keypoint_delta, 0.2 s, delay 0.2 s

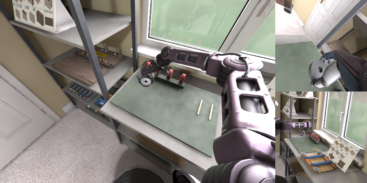R 47 451 467, 0 100 0, -99 0 15, 53, tips 13 6 105, 20 71 105, 5 71 105, -8 34 48, -18 34 44. Base. Head -15 49. Camera 559, 0 75 66, 100 0 0

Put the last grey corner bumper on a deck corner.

R516493512484500500514500499t502524497i499489499m500486497r500500500l500500500 B500500500 E501500
